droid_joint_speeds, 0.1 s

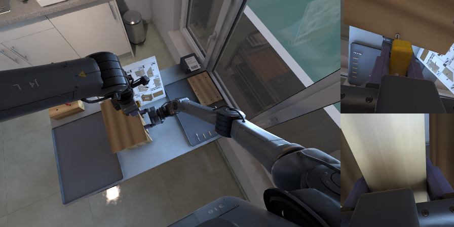R joints 38 11 -71 38 -34 58 12, 480 59 196, 4 100 0, 100 -4 0, 74. L joints 118 6 -129 100 -51 22 -82, 462 34 409, 0 1 -100, 100 10 0, 26. Torso joints 660. Base. Camera 209 -21 965, 30 -13 -94, -40 -92 0

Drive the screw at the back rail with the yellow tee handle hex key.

[0.00, 0.01, 0.02, 0.03, -0.01, -0.02, 0.00, 0.31, -0.04, 0.06, 0.08, 0.02, -0.09, -0.04, -1.93, 1.00, -0.004, 0.000, 0.000, 0.00]
